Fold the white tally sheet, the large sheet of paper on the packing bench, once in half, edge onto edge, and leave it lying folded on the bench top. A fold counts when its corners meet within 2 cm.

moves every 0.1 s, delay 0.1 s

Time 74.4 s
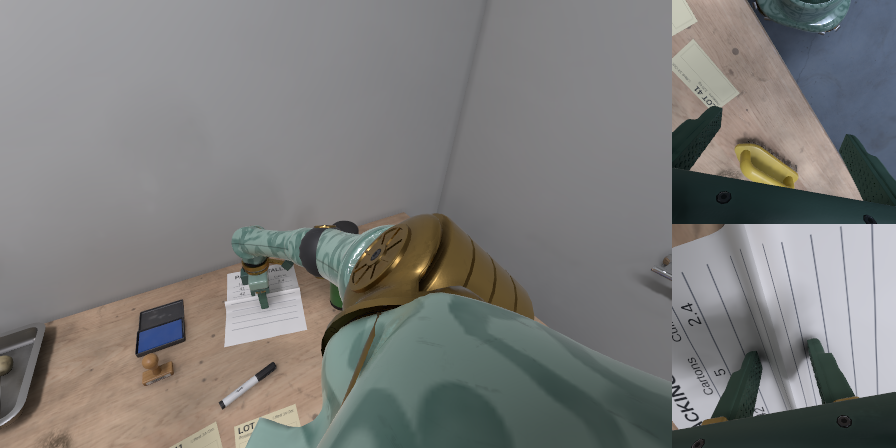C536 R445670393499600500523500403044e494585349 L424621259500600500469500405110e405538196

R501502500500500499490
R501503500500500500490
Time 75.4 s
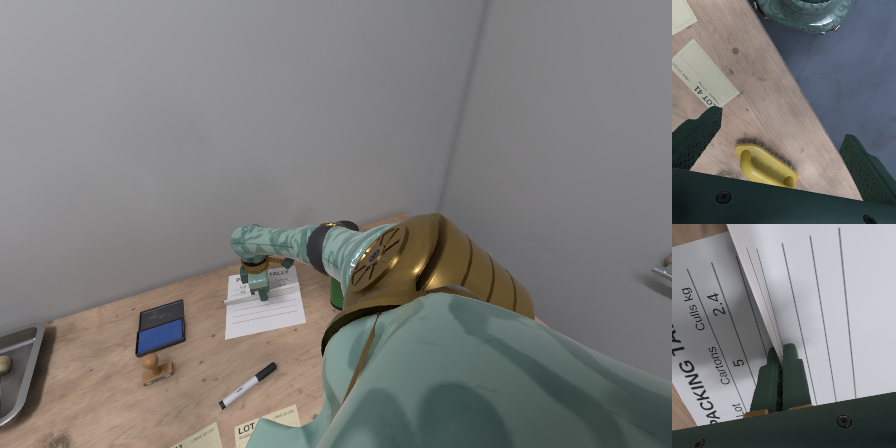C536 R445667393499600503523503403002e498584350 L424621259500600500469500405110e405538195

R498461506515500504500
R497461506517500505500
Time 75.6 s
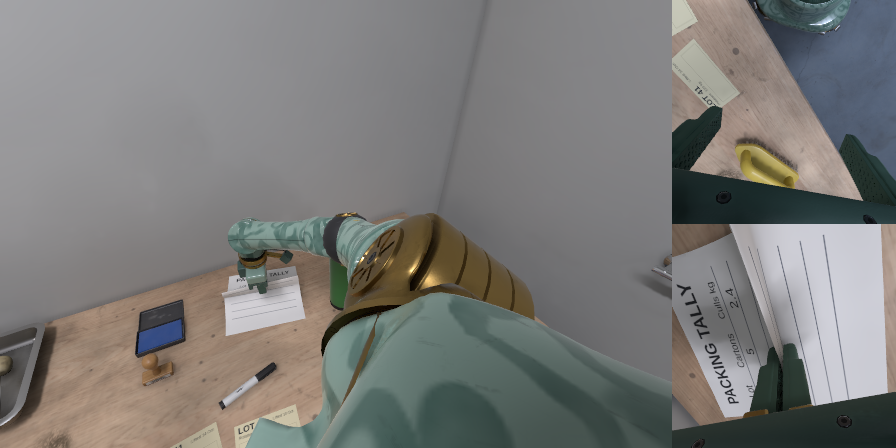C536 R445660394497599513523513404002e505582353 L424621259500600500469500405110e405538195

R497463507517499504500
R497467509517499504500 L500500500
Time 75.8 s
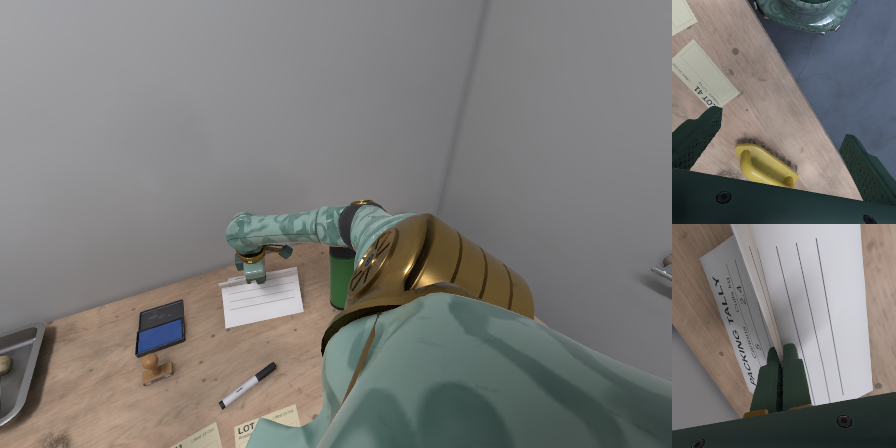C536 R444651395494596526522526406002e512577356 L424621259500600500469500405110e405538195

R497472510517500504500
R497478511517500504500
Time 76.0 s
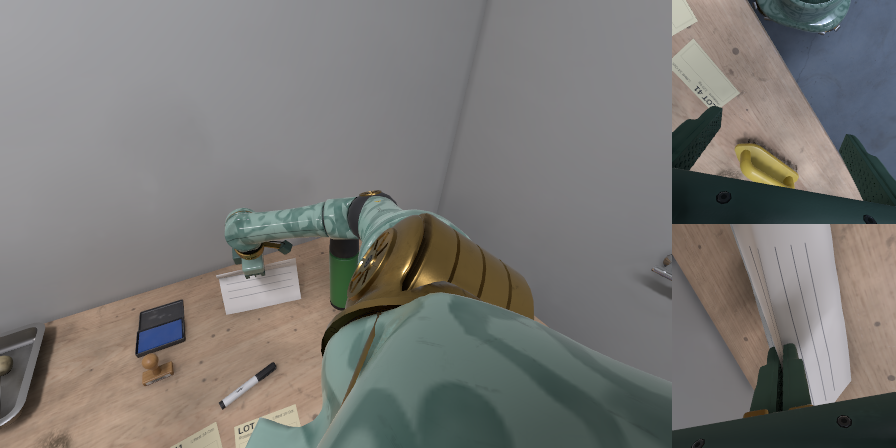C536 R444645397491592538521539410002e516574358 L424621259500600500469500405110e405538195

R497483512517500504500
R497488512517499504500
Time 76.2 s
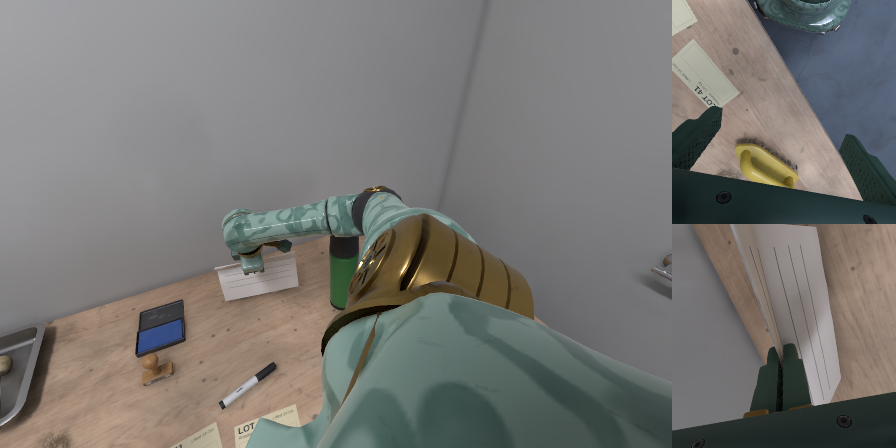C536 R443640400488586549520551416002e518572359 L424621259500600500469500405110e405538195

R497492512516499504500
R498496507510500503500
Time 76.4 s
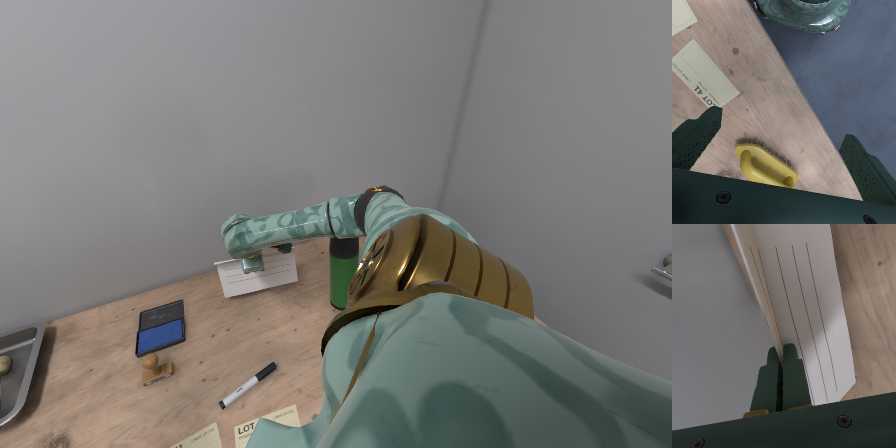C536 R443638403486579560519561423002e519572359 L424621259500600500469500405110e405538195

R499499502504500501500
hold
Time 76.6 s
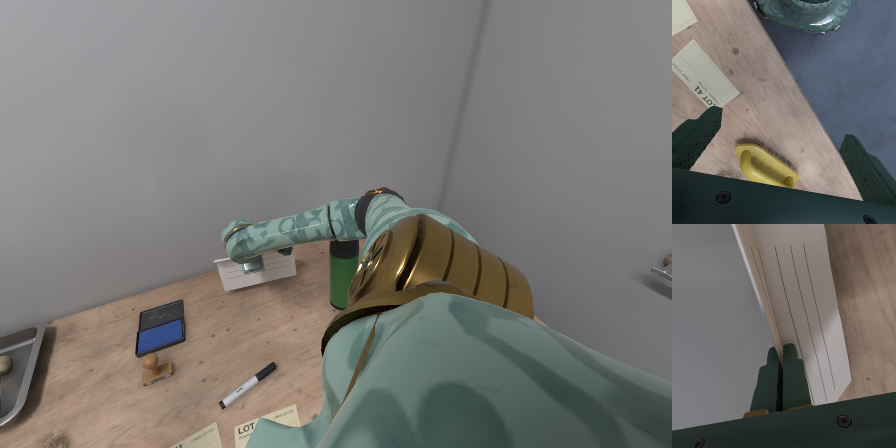C536 R442637404484575564517566427002e519572359 L424621259500600500469500405110e405538195

hold
R499502506507500502500
